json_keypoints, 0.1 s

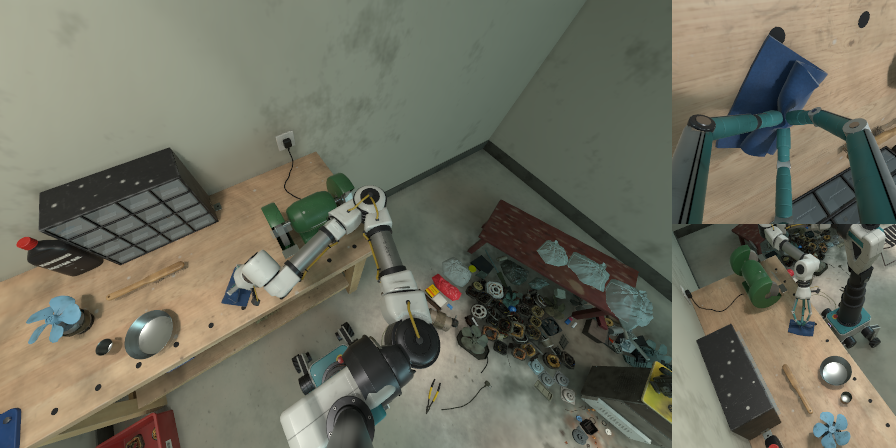R 498 148 925, 33 42 -84, 53 66 53, 4, tips 0 -8 198, 6 4 200, -9 5 199. Camera 117 -39 1788, 42 -25 -87, -52 -85 0
{"arm": {"points": [458.3, 97.6, 1025.9, 491.7, 140.0, 918.1, 504.3, 155.9, 931.0], "thumb": [0.0, -8.3, 198.3], "index": [5.7, 4.1, 200.2], "middle": [-8.7, 4.5, 199.4]}}

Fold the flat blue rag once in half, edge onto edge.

{"arm": {"points": [458.6, 97.3, 1025.8, 485.5, 131.5, 911.3, 511.2, 163.9, 937.6], "thumb": [0.0, -27.3, 199.3], "index": [22.7, 13.1, 199.2], "middle": [-22.7, 13.5, 199.4]}}
